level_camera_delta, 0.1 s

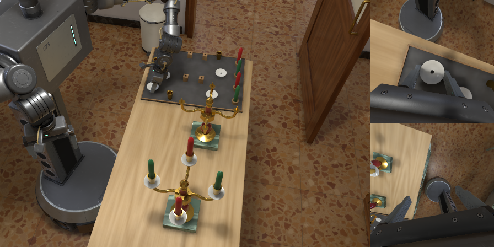R -363 960 629, 0 100 0, -94 0 -34, 110. L -110 1350 1273, -28 96 1, 4 0 100, 57. Base. Camera 2200, 3 79 61, 100 -4 0

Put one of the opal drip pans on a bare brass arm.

R500500500500500500500 L502470496500499500487 B500500500
